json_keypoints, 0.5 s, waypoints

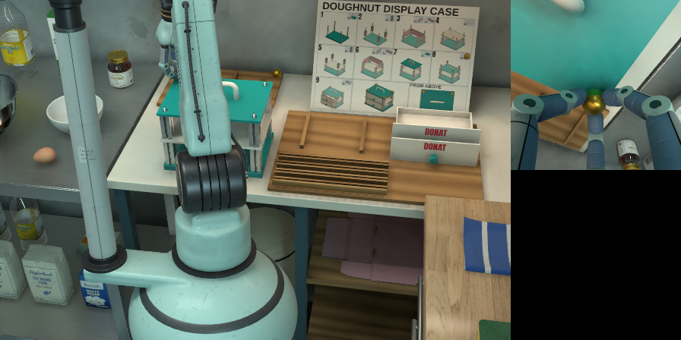R 479 198 191, 0 1 -100, 2 100 1, 19, tips 0 -19 145, 14 8 144, -15 8 144. Base. Camera -1022 -283 1088, 77 15 -61, 17 -99 -3
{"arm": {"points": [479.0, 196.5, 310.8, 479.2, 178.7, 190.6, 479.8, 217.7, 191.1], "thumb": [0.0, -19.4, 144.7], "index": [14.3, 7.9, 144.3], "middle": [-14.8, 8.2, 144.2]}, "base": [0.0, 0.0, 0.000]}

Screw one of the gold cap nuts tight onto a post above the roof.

{"arm": {"points": [479.1, 196.7, 307.4, 479.4, 186.2, 187.2, 479.8, 210.5, 187.5], "thumb": [0.0, -10.3, 140.7], "index": [4.2, 0.3, 138.4], "middle": [-5.0, 1.9, 139.2]}, "base": [-0.2, 0.0, 0.000]}
